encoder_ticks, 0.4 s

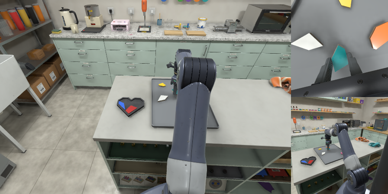R joints 29 50 52 0 78 -64, 572 -278 50, 0 0 -100, 58 -82 0, 36. Torso joints 418. Base. Head -20 42. Camera 20 124 591, 70 -25 -67, -34 -94 0
2373,2615,2637,2050,2939,1322,36,418,0,0,2048,1820,2525

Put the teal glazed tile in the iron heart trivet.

2356,2598,2656,2050,2938,1413,25,418,0,0,2048,1819,2525
